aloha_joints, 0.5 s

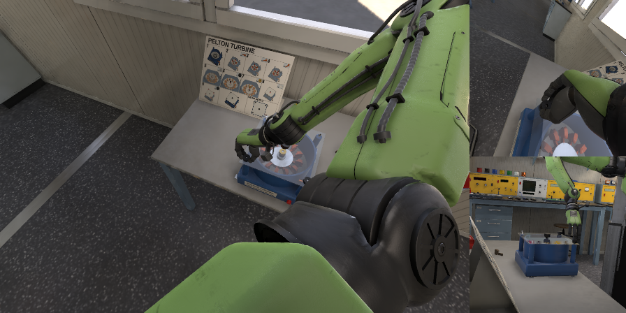R joints -53 111 129 -29 102, 372 -295 176, -6 3 -100, 97 23 -5, 17, tips 16 31 124, 24 62 126, 6 63 126, -10 43 55. Torso joints 747. Base. Head -37 57. Camera 107 -42 748, 43 -33 -84, -61 -80 0
[-0.925, 1.938, 2.257, -0.509, 1.779, 0.17, 0.016, 0.031, 0.124, 0.024, 0.062, 0.126, 0.006, 0.063, 0.126, -0.010, 0.043, 0.055, 0.747, 0.000, 0.000, 0.000, -0.651, 1.001]

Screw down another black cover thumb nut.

[-1.041, 2.213, 2.348, -0.846, 2.272, 0.02, 0.018, 0.050, 0.117, 0.021, 0.048, 0.121, 0.005, 0.051, 0.121, -0.010, 0.043, 0.056, 0.746, 0.000, 0.000, -0.001, -0.650, 1.000]
